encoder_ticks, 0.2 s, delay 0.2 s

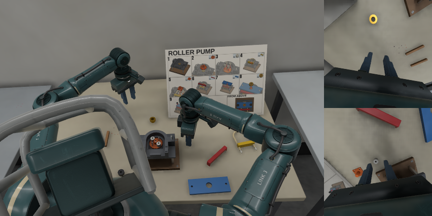R joints 97 26 -96 93 -84 86 -25, 475 -81 50, 0 1 -100, -100 -1 0, 33. L joints 96 29 -86 63 92 -98 -85, 586 208 111, 0 0 -100, -87 49 0, 32. Torso joints 268. Base. Camera -113 -195 814, 67 25 -70, 27 -96 -7
3146,2348,956,3105,1091,3029,1768,33,3142,2373,1067,2762,3094,929,1086,32,268,0,0,2048

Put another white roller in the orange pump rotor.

3138,2347,952,3102,1083,3022,1767,34,3142,2373,1067,2761,3094,929,1085,32,268,0,0,2048
